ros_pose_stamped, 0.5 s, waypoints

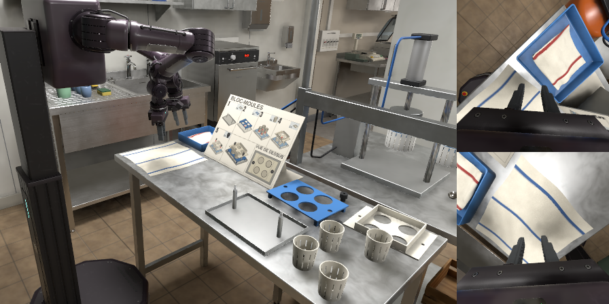R 364 -62 977, 12 9 -99, -67 -73 -15, 32. L 535 43 975, 20 -6 -98, 67 -72 19, 32. Base. Camera -347 -1293 1501, 61 69 -39, 76 -65 4
right_pose: {position: {x: 0.3640, y: -0.0620, z: 0.9766}, orientation: {x: -0.928, y: 0.364, z: -0.041, w: 0.063}}
right_gripper: {position: 0.0324}
left_pose: {position: {x: 0.5346, y: 0.0434, z: 0.9746}, orientation: {x: 0.923, y: 0.370, z: 0.082, w: 0.068}}
left_gripper: {position: 0.0324}
base: {forward: 0.0000, left: 0.0000, turn_left: 0.000}

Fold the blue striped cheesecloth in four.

right_pose: {position: {x: 0.2966, y: -0.0389, z: 0.9492}, orientation: {x: -0.993, y: 0.100, z: -0.061, w: 0.020}}
left_pose: {position: {x: 0.5189, y: -0.0035, z: 0.9493}, orientation: {x: 0.984, y: 0.106, z: 0.140, w: 0.018}}
